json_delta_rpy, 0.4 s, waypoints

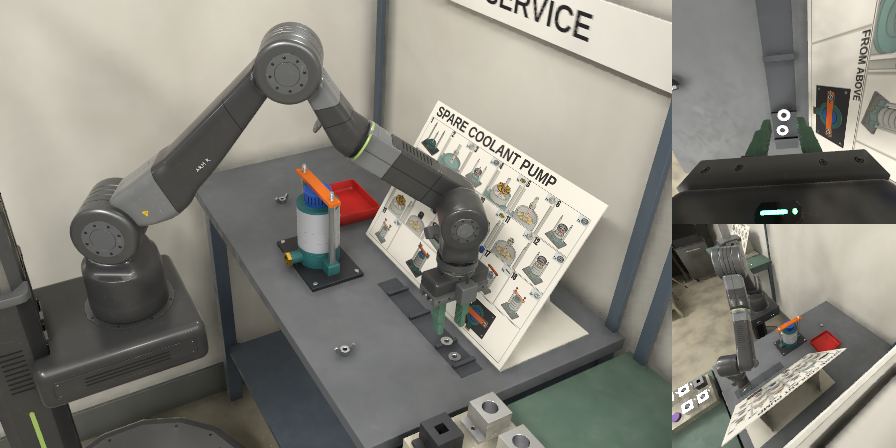R 557 -341 56, 0 0 -100, 100 0 0, 36. Base. Camera -43 -1059 873, 38 74 -55, 89 -46 0

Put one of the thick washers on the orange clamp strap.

{"arm": {"position": {"x": -0.7, "y": 0.0, "z": -35.9}}}
